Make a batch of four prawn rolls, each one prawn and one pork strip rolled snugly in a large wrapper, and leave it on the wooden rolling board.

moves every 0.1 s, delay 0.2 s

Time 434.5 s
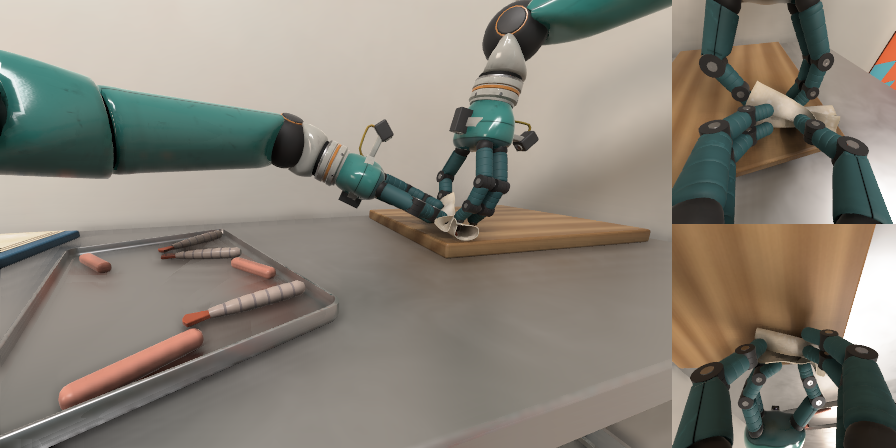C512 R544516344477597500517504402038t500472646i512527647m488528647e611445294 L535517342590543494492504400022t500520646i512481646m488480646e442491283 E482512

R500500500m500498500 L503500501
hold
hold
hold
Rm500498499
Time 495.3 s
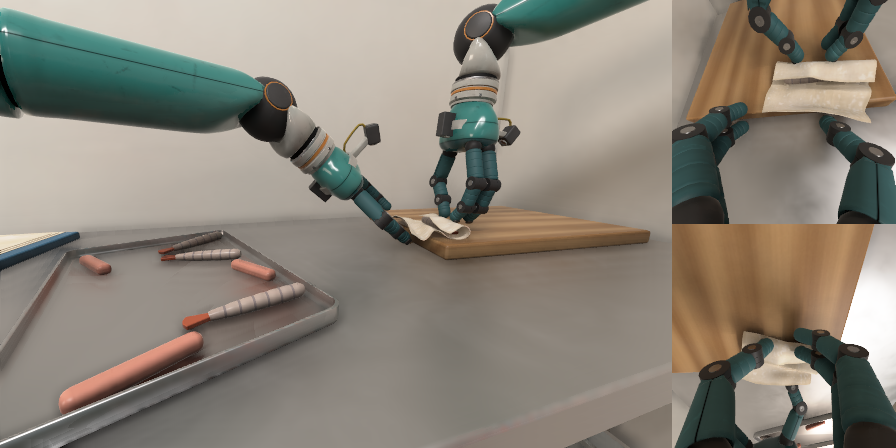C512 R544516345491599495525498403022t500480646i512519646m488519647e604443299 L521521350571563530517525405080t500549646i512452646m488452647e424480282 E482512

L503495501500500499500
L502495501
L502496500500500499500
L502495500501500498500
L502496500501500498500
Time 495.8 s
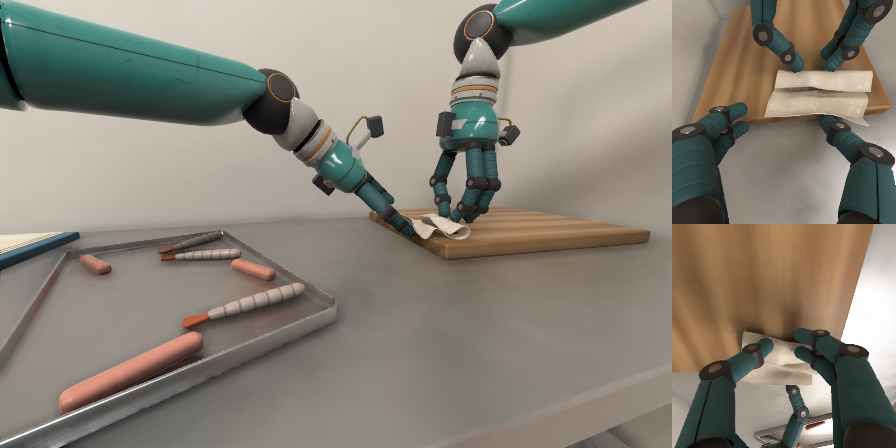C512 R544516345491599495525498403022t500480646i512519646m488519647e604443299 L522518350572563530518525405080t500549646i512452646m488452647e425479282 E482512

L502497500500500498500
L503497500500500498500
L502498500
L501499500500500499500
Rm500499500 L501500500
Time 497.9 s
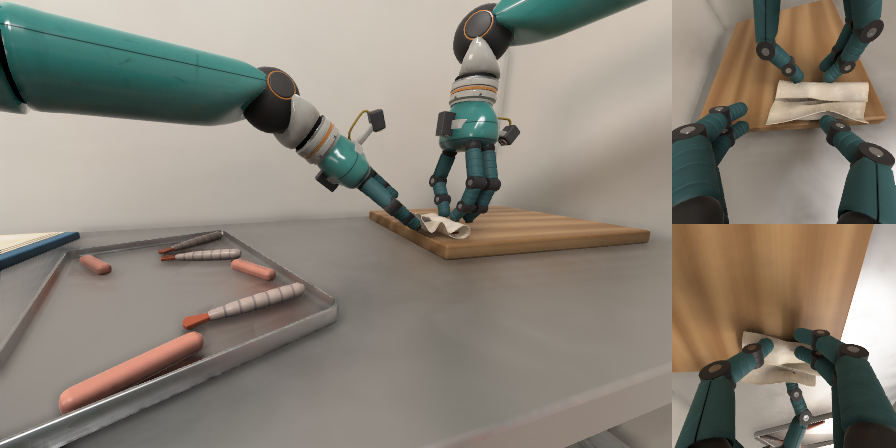C512 R544516345491599495525498403022t500480646i512519646m488519646e604443299 L524516350575559530519525405080t500549646i512452646m488452647e425480282 E482512

R499494500501508500500 L490501499
R499496499500515499500 L487500498500500501500
R499497499500518498500 L485499497
R498497499500519498500 L484498497
R498497499500519498500 L485496497500500499500
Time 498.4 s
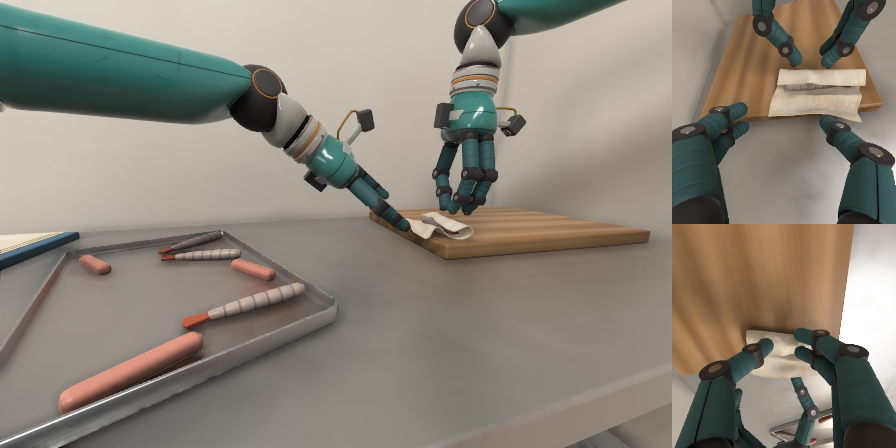C512 R543513345491600498510498401022t500480646i512519646m488519646e604443299 L519516349574560530518525405080t500549646i512452646m488452647e421480281 E482512

R498497499500518498500e497495500 L486494498500500498500
R498498499500518499500 L485495497500500498500
R497497498500518499500 L485496497500500498500
R498497498500518498500 L486495497501500497500
R498497499500518498500 L487494497501500497500
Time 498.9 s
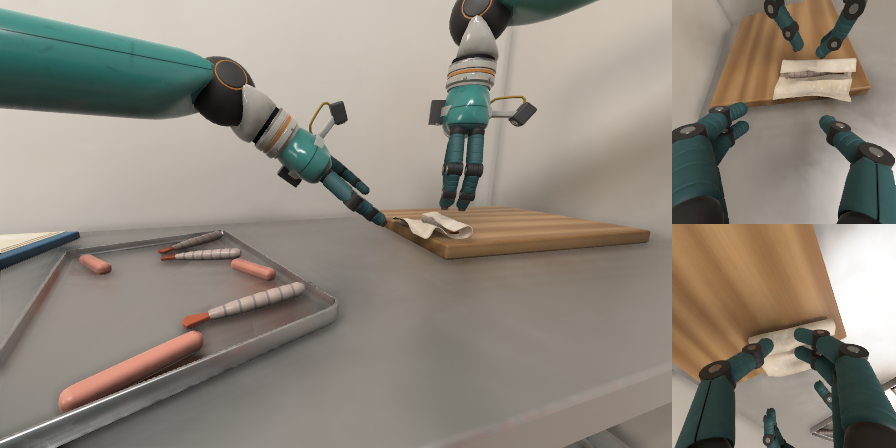C512 R542511344494600500471499404022t500480646i512519646m488519646e604441299 L509514348575558531519525405080t500549646i512452646m488452647e411480278 E482512

R498497499500518498500 L486495496501500497500e486500493
R498497499500519498500 L486494496501500497500
R498498499501519498500 L489495496500501497500
R497498499501518499500e495494500 L493497498500501497500
R498497499500518499500 L497498500
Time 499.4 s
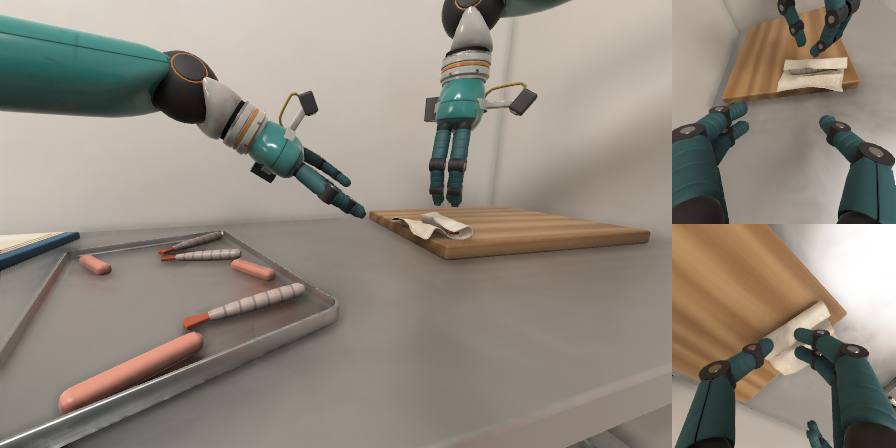C512 R541510344499600503439501421022t500480646i512519646m488519646e602439299 L502511346579553531521525405080t500549646i512452646m488452647e404482274 E482512

R499496499500518498500 L499499500
R499497499500518498500
R498497499500518499500
R497497499500519499500
R497497499500519498500
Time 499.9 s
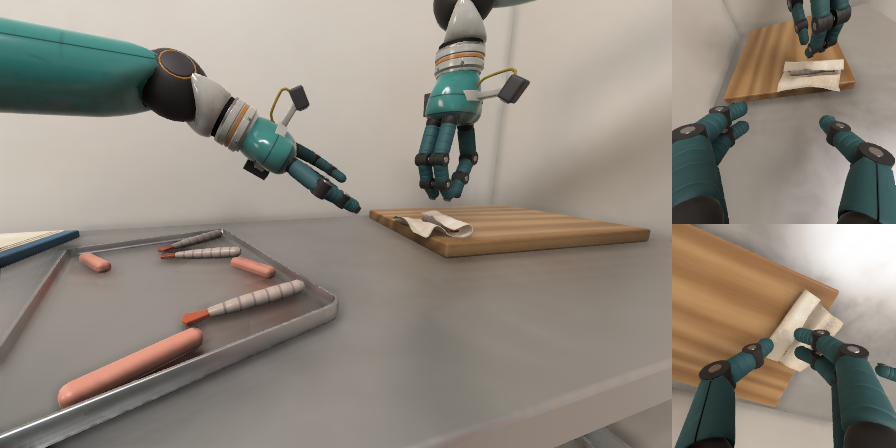C512 R540508343502600503418503443022t500480646i512519646m488519646e600437300 L501509345579552531521525405080t500549646i512452646m488452647e403482273 E482512

R498498499500518498500
R498498500500518498500e494494502
R498497500500518498500
R498497499500518499500
R499498499500518499500
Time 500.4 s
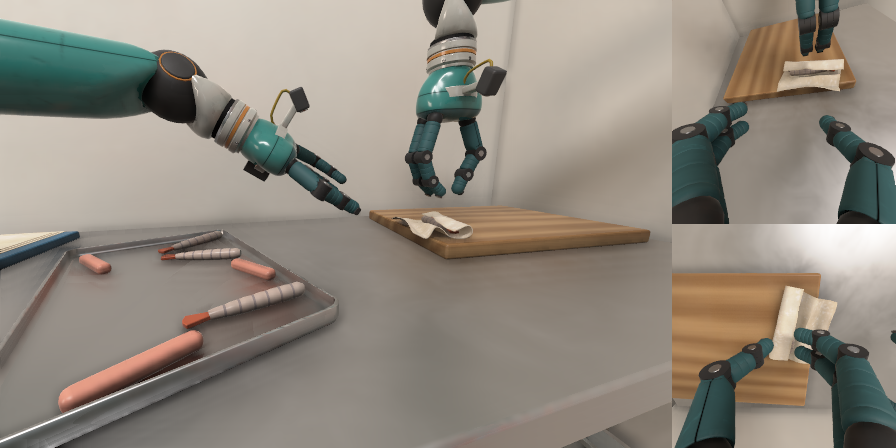C512 R539506343507600501402507479022t500480646i512519646m488519646e596434301 L501510345579552531521525405080t500549646i512452646m488452647e403482273 E482512

R499497499500517498500
R499498500500510499500
R499499500
R500500500500501500500
hold
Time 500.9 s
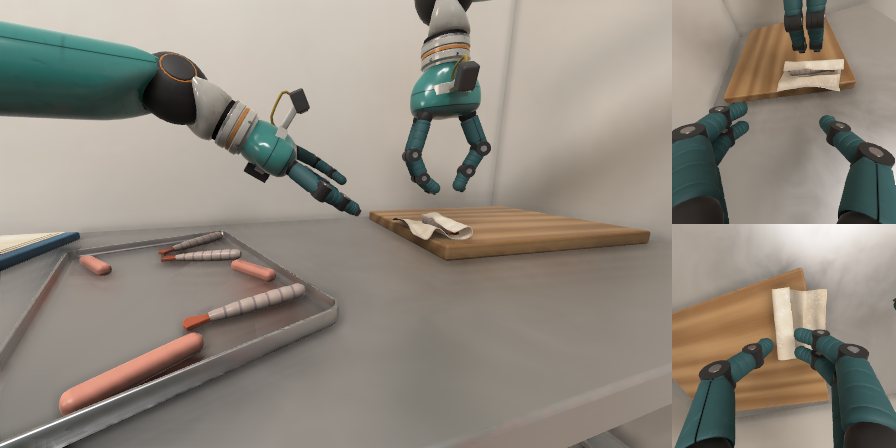C512 R538506342508600500400508503022t500480646i512519646m488519646e595434302 L501510345579552531521525405080t500549646i512452646m488452647e403483273 E482512

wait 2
Rt500492503i500508503m500508503
Rt500477505i500526505m500524505
Rt500461503i500541503m500543502
Rt500456498i500543498m500546497
Ri500531496m500534495
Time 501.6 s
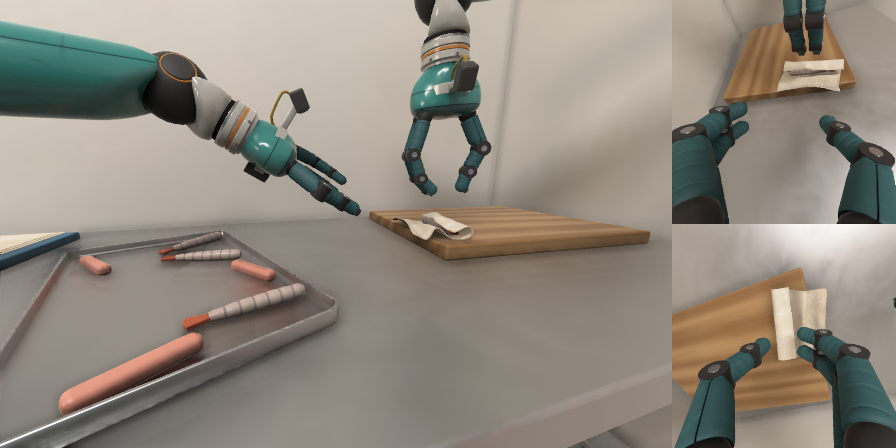C512 R538506342508600500400509503038t500472649i512527649m488527649e595434302 L501510345579552531521525405080t500549646i512452646m488452647e403483273 E482512

Rt500482496i500519496
Rt500490497
hold
Rt500497499
R497500500500499498500t500508500i500493500m500493500
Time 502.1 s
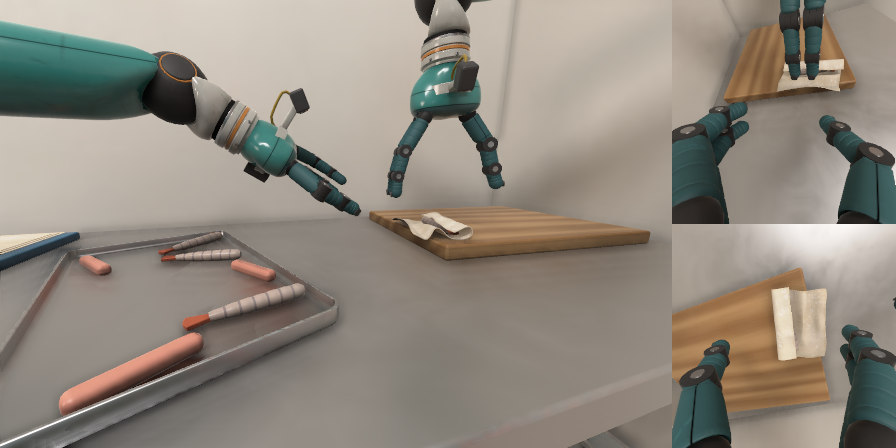C512 R538506342508600499400509503126t500426646i512573647m488573647e595434302 L501510345579552531521525405080t500549646i512452646m488452647e403483273 E482512

R492501499501498495500t500513500i500489500m500488500
R488502498501498492500i500489500m500489500e478492507
R487503497500498491500t500509499i500490499m500489499
R488503497500498492500t500507499i500490499m500489499
R488503498500498492500t500506500i500490500m500489500
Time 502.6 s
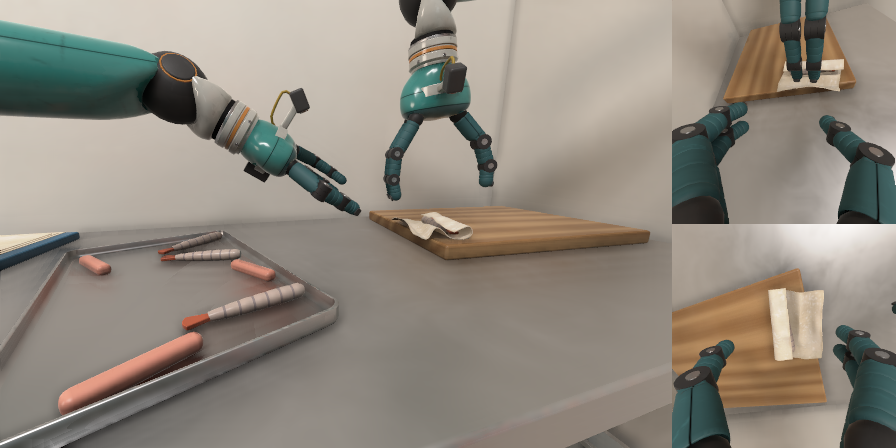C512 R536506342515599501401515501110t500436646i512563647m488563647e589432304 L501510345579552531521525405080t500549646i512452646m488452647e403483273 E482512

R488503498500498492500t500506500i500489500m500488500
R488503498500498492500t500507500i500488500m500487500
R489505498500498492500t500508500i500489500m500488500
R490508499500499492500t500508500i500489500m500488500
R490510499500500492500t500508500i500488500m500488500
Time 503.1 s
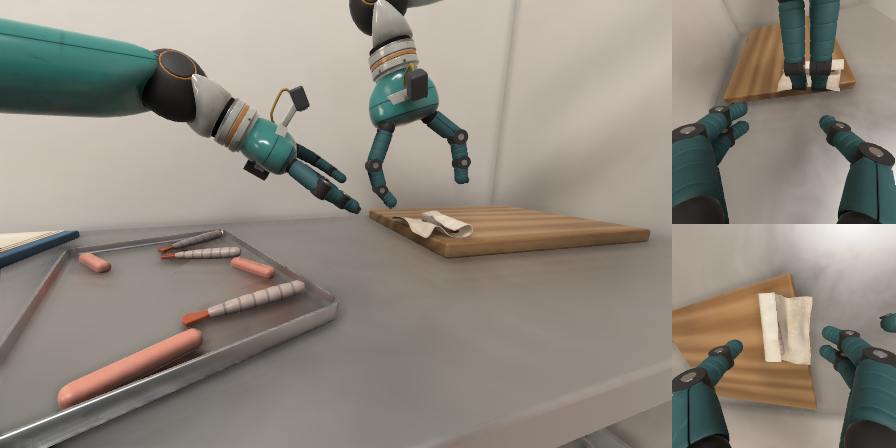C512 R529507341531595501405531497084t500445646i512548647m488546647e575430308 L501510345579552531521525405080t500549646i512452646m488452647e403482273 E482512

R490510499501500492500t500509500i500488500m500488500
R491510499501499492500t500509500i500488500m500488500
R491510499500500493500t500510500i500488500m500488500
R492508499500500494500t500512500i500487500m500488500
R496504500t500512500i500489500m500495500
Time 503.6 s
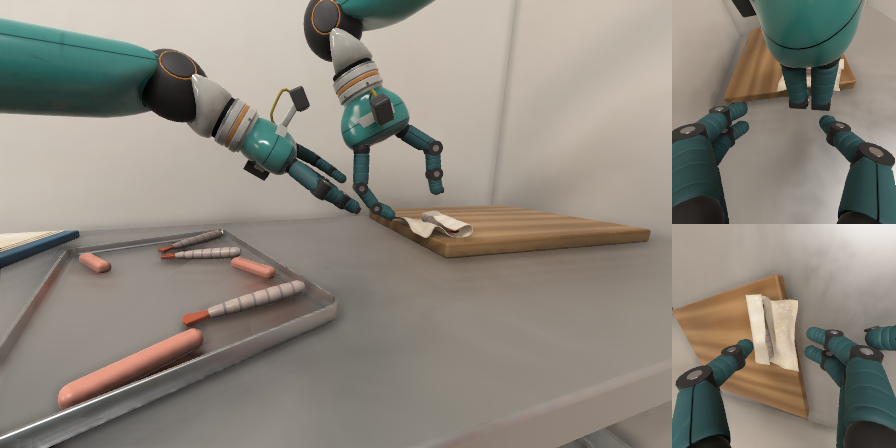C512 R524513340547588502412547496052t500459646i512529647m488527647e559433313 L501510345579552531521525405080t500549646i512452646m488452647e403482273 E482512

Rt500512500i500494500m500495500
Rt500512500i500496500m500497500 Lt500499499
Rt500504499i500497499m500498499
Rt500509497i500491497m500491497
Rt500505500i500500499m500499500
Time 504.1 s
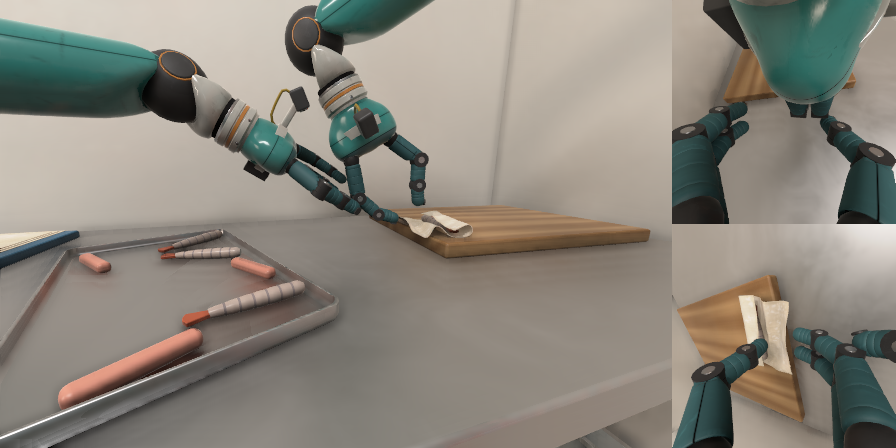C512 R522514340550587502413550496024t500477646i512517647m488518647e557434313 L501510345579552531521525405081t500550646i512452646m488452647e403482273 E482512

R501502499t500509498i500495498m500495499
R501503499t500514495i500491497m500491497 Lt500499500
R501503500t500500501i500501501m500500501
Ri500507503m500505502
R500500500i500509503
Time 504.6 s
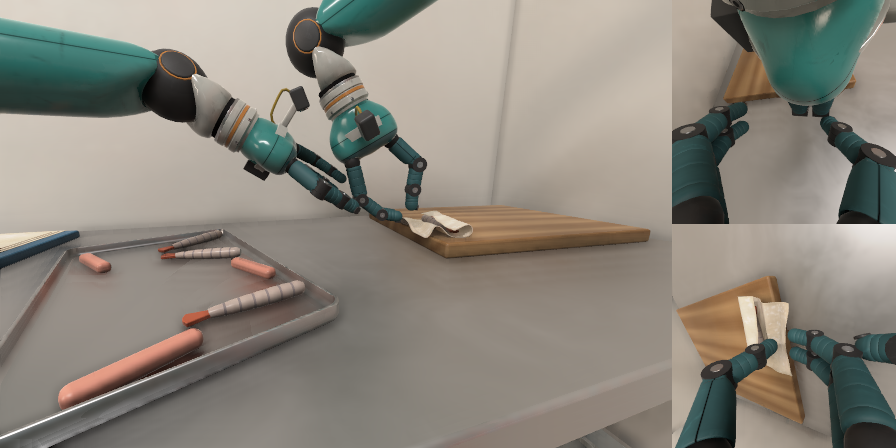C512 R522515340550587502413550496002t500489642i512508644m488510644e557434313 L501510345579552531521525405080t500550645i512452646m488452647e403482273 E482512

hold
Ri500504500 Lt500500501
hold
L500500500
Ri500503501 L497500499
L493499499
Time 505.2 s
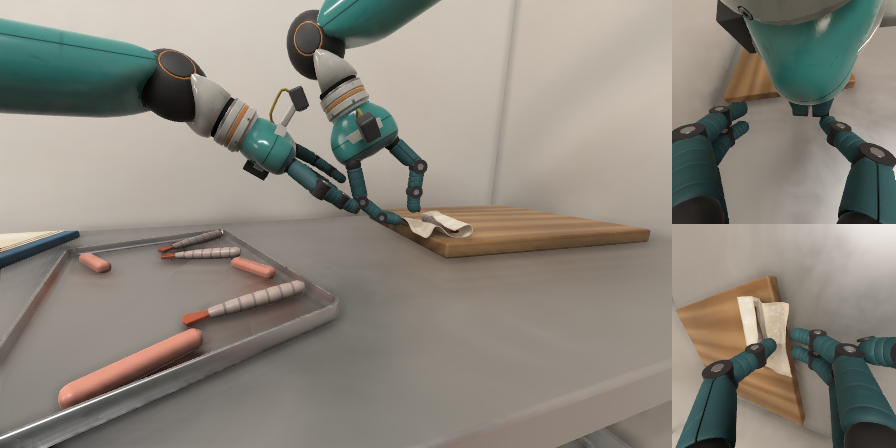C512 R523515340550587502413550496016t500483645i512516646m488516647e557434313 L501510345579552531521525405080t500549646i512452646m488452647e403482273 E482512

L487498498500499499500
Ri500499500 L483498497500499498500
R501502500e499498499 L481497497500500498500
R502504500 L481496498
R502505501 L485498498500500499500
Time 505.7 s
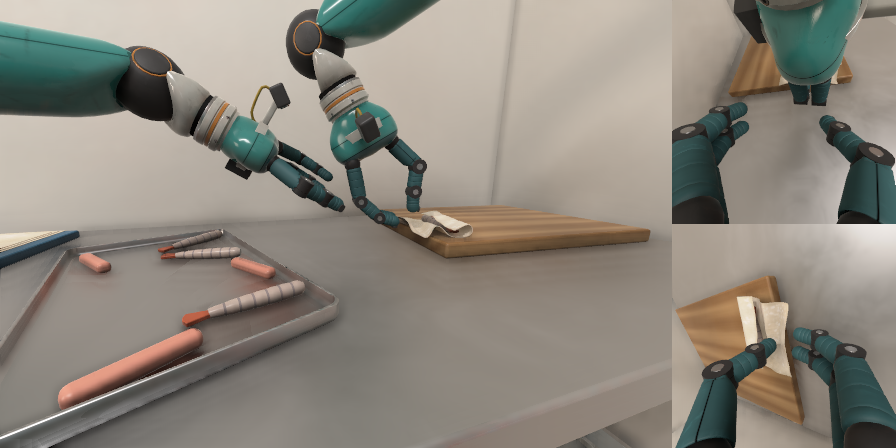C512 R522515340550587502413550496017t500483645i512518647m488516647e557434313 L495509344580551532522525406080t500549646i512452646m488452647e399483271 E482512

R502505501500501500500 L490499498501500499500
R502505500
R502504500 L499500500
hold
R501501500
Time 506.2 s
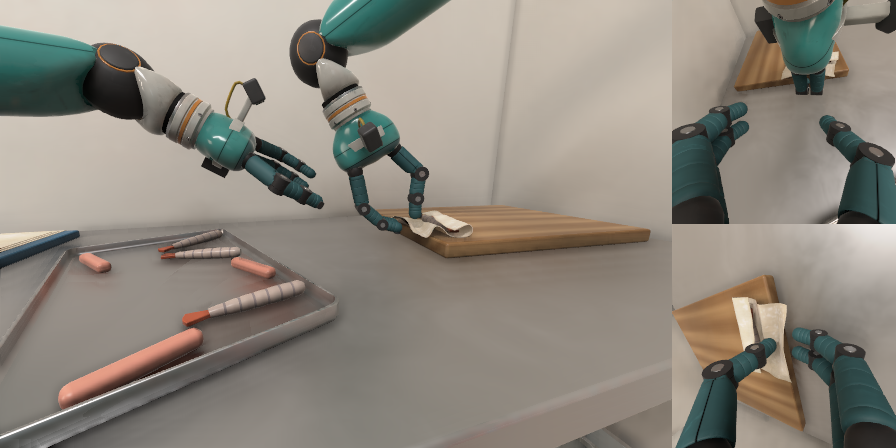C512 R524518340550587502413550497017t500483645i512517647m488516647e557435314 L489508343581549532522525406080t500549646i512452646m488452647e394484267 E482512

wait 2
R501500501
R502501501
R502502501
R502502502
R503502502
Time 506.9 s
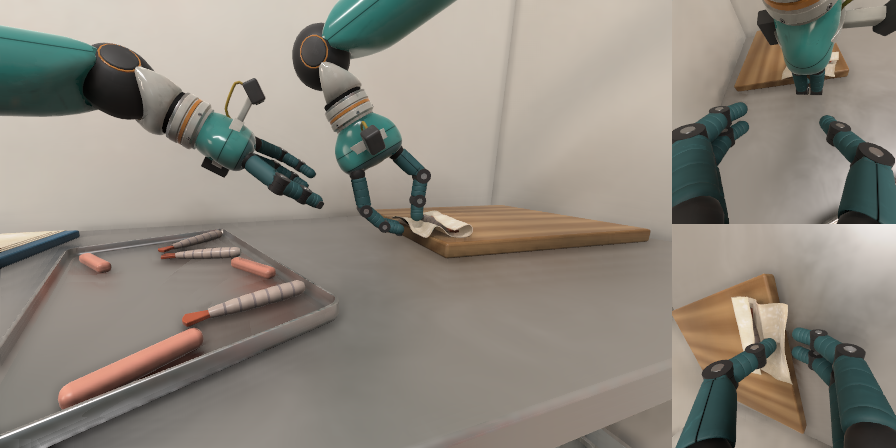C512 R524518340550587502413550497017t500483645i512517647m488516647e558435314 L489508344581549532522525406080t500549646i512452646m488452647e395484267 E482512

R503502501
hold
hold
hold
Rt500505500i500494500m500495500
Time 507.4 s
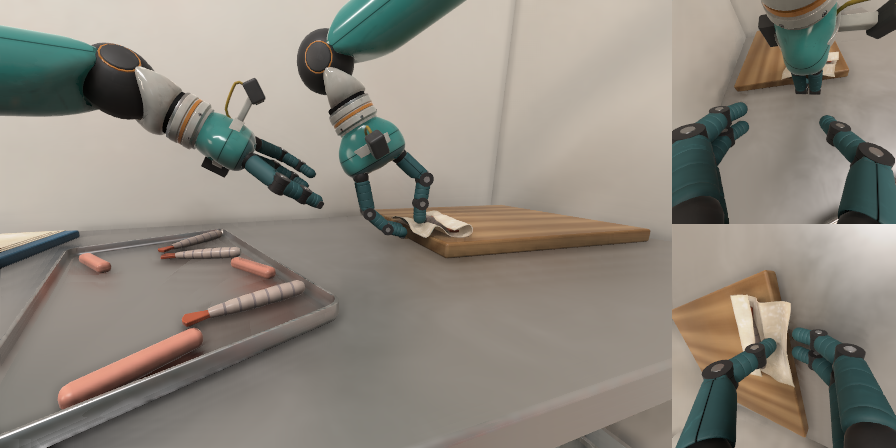C512 R525519341550587502413550497017t500483645i512517647m488516647e558436314 L489508344581549532522525406080t500549646i512452646m488452647e395484267 E482512

hold
Rt500505500i500494500m500495500
Rt500505500i500494499m500495500
Rt500505500i500494499m500495500
Rt500505500i500494500m500495500
Rt500505500i500495500m500494500
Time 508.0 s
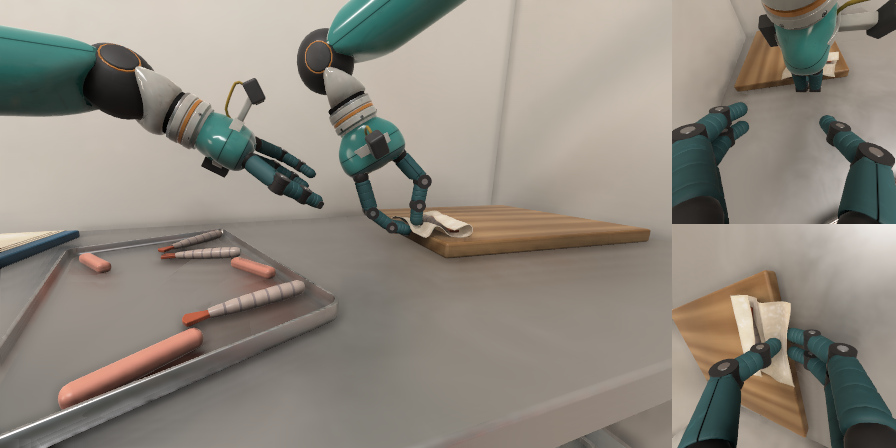C512 R525519341550587502413550497004t500489645i512510647m488511647e558436314 L489508344581549532522525406080t500549646i512452646m488452647e395484267 E482512

Rt500505500i500495500m500494500
Rt500505500i500494500m500494500
Rt500503499i500498499m500498499
Rt500507497i500494497m500494497
Rt500509496i500492497m500492497
Ri500492497m500492497
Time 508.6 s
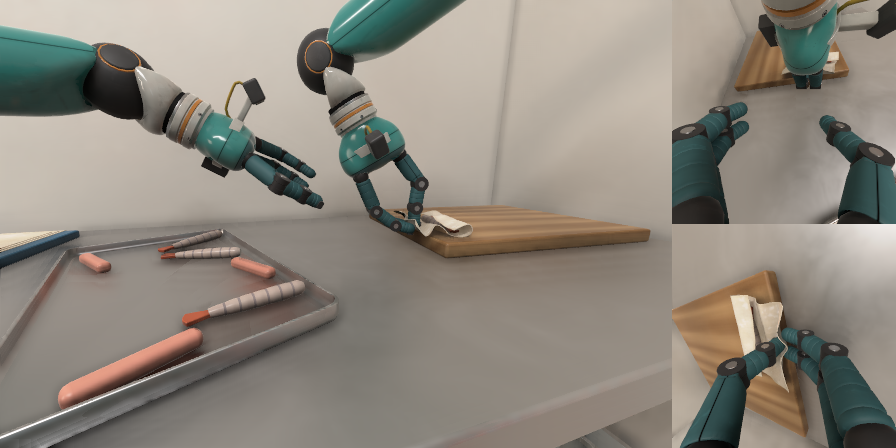C512 R525519341550587502413550497000t500493647i512506648m488506648e558436314 L489508344581549532522525406080t500549646i512452646m488452647e394484267 E482512

hold
hold
R499500500
R498499500
R498497500499500501500
R498495500
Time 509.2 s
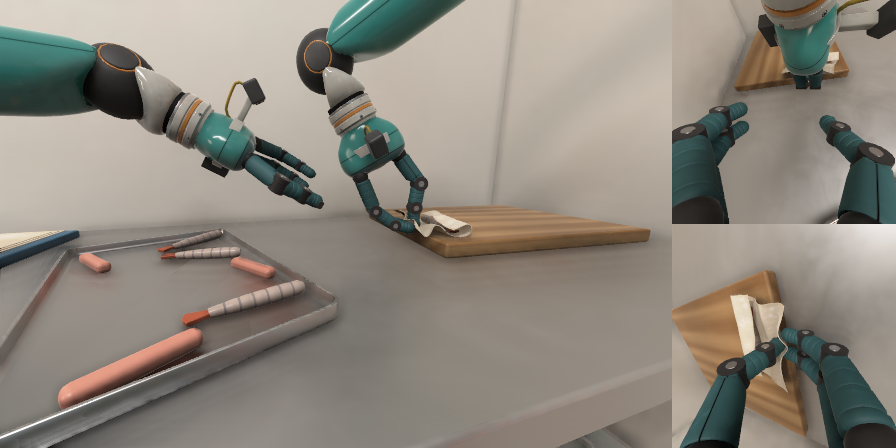C512 R525519341550587502413550497000t500493647i512505648m488505648e558436314 L489508344581549532522525406080t500549646i512452646m488452647e394484267 E482512

R499494500500500502500
R500494500
R502493500500500503500
R503493501500501504500
R504494501500501504500
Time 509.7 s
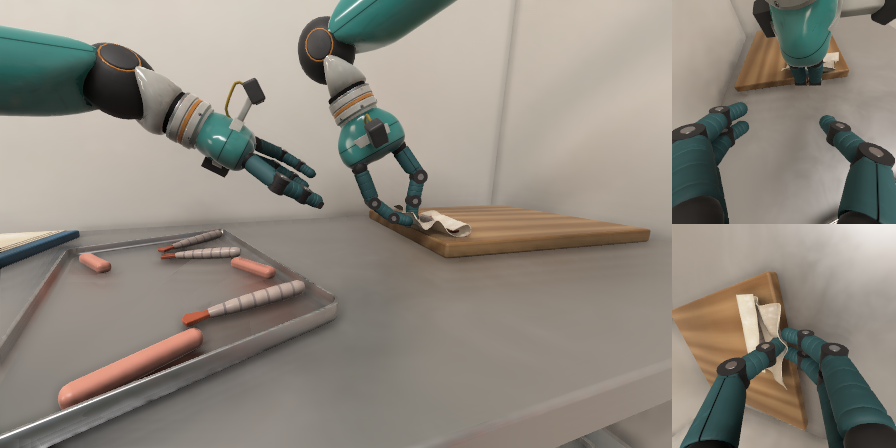C512 R525516341547588502412547497000t500493647i512505648m488505648e560434313 L489508344581549532522525406080t500549646i512452646m488452647e394484267 E482512

R504496500500500504500
R504496500500501505500
R505496500500501506500
R505496501500501506500
R505496501499501507500e516496495
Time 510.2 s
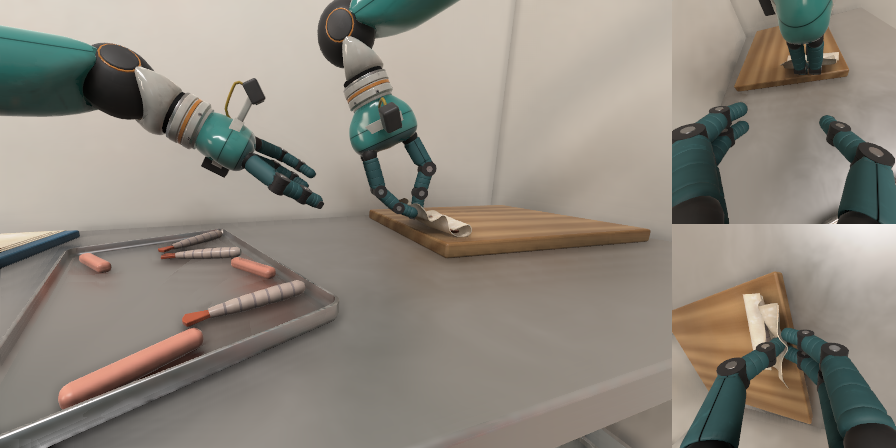C512 R527513341538592501408538498000t500493647i512505648m488505648e568433312 L489508344581549532522525406080t500549646i512452646m488452647e395485267 E482512

R505496500499501508500
R506496500500501508500
R507497500500501508500
R507497500500500509500 L500500500
R507498500500500510500
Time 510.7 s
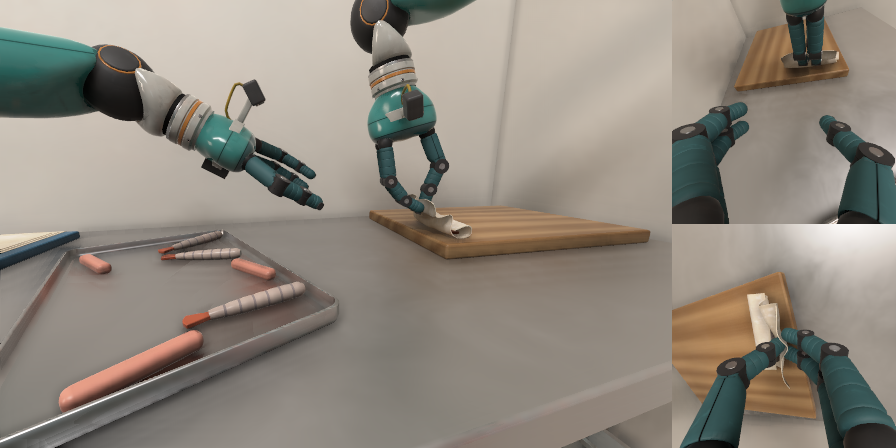C512 R530512341524597500403524500000t500493647i512505648m488505648e579432308 L489508344581549532522525406080t500549646i512452646m488452647e395485267 E482512

R508498500500500510500
R508498499500500510500
R506498500500500510500
R505498500499500508500
R504499500500500506500
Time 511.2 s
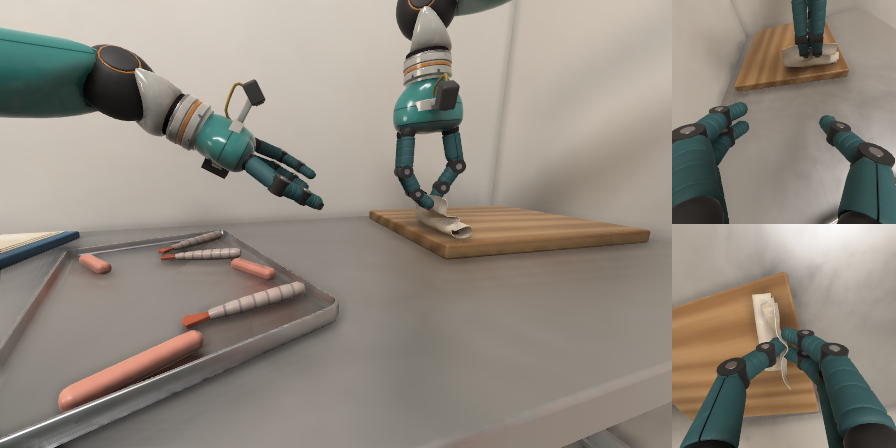C512 R533511341505600500400505500000t500493647i512505648m488505648e592435304 L489508343581549532522525406080t500549646i512452646m488452647e395485267 E482512

hold
hold
hold
R502500500499500502500 L509500503
R504501500500500504500 L518500506
